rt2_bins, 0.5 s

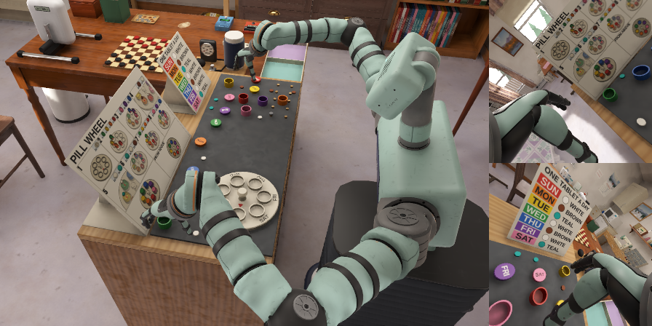R 578 -437 141, -1 -1 -100, 81 -59 0, 81, tips 13 -10 103, 18 89 104, 3 89 105. L 601 260 150, -1 0 -100, -100 5 1, 81, tips 13 10 103, 18 -89 104, 3 -89 105. Camera 325 713 881, 15 -68 -72, -98 -22 1

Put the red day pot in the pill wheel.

0 126 128 102 129 126 128 0 128 128 128 128 128 128 128 128 128 127 128 102 128 128 128 0 128 128 128 128 128 128 128 128 128
